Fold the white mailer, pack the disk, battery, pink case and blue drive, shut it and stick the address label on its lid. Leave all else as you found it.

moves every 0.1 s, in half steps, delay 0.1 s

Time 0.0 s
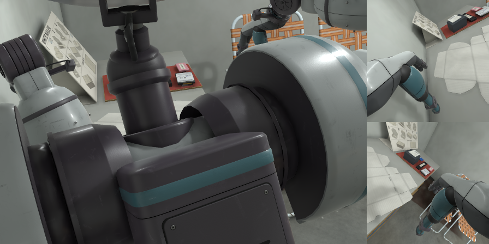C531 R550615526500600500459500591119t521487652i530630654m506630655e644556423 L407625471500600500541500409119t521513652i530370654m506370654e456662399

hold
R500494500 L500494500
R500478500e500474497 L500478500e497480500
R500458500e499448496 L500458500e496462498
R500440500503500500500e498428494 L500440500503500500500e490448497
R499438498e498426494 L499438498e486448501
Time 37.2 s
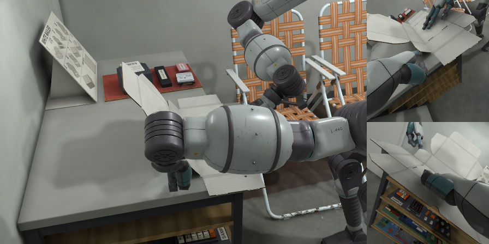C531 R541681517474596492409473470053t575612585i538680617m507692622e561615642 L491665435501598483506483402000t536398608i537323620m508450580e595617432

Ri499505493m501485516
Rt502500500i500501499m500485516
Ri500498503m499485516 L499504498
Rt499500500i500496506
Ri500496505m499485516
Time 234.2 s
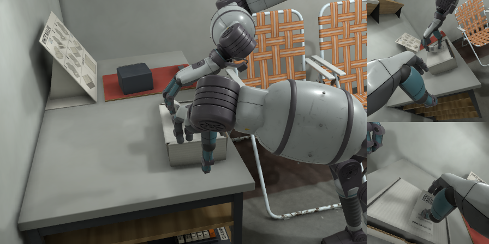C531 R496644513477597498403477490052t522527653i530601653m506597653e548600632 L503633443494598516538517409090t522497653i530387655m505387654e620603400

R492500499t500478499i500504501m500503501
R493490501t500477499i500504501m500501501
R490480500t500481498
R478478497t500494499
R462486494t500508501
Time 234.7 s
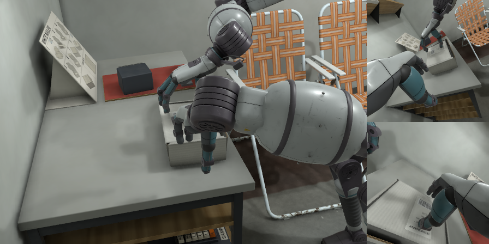C531 R494641513478597498403478490086t521499652i530606655m506606654e547599632 L502633443494599516538517409090t522497653i530387655m505387654e620603400

R462502494t500512502e493490491
R469510496
R483518498
R494522499
R502516499
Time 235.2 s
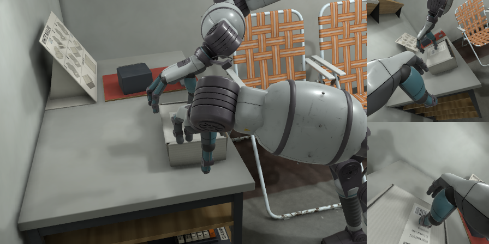C531 R486642512478597498403478490077t521509653i530606655m506607654e546597630 L502633443494599516538517409090t522497653i530387655m505387654e620603400

R500506500
R497494500
R490480500
R473478498
R459486497e491484492
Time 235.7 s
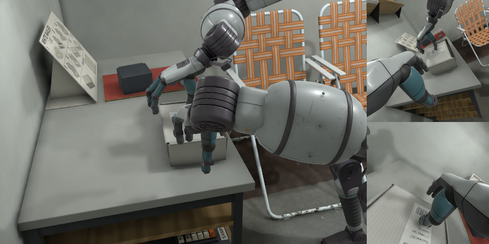C531 R486641512478597498403478490076t521510653i530606655m506607654e546597630 L502633443494598516538517409090t522497653i530387655m505387654e620603400

R457502494e491490489
R464510493
R481522495
R490520497
R500516500
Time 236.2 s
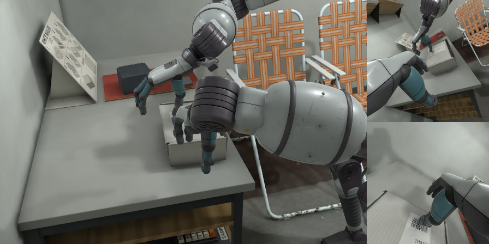C531 R477642511478597499403478490076t521510653i530606655m506607654e544596627 L502633443494599516538517409090t522497653i530387655m505387654e620603400

hold
hold
hold
hold
hold
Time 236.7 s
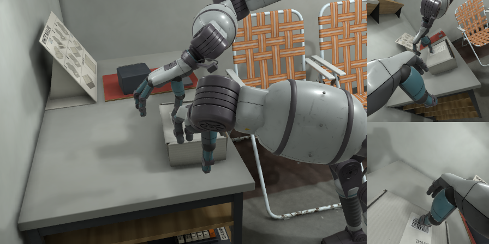C531 R477642511478598498403478490075t521511653i530606655m506607654e544597627 L503633443494598516538517409090t522497653i530387655m505387654e620603400

R503486500t500498500
R507462502e495482507
R510440510500498503500t500499500e495470519
R521438524500494500500e499468534
R537450547500488500500e511474563
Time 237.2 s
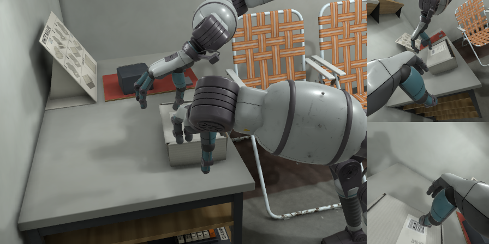C531 R478635512477597498403477489077t521509653i530606655m506607654e543594628 L502633443494598516538517409090t522497653i530387655m505387654e620603400

R549464568502484499500e524476588
R558472586500480497500e537474611
R563474596501478494500e549470622
R565476601501476494500e559466629
R567472600502476496500e568460627
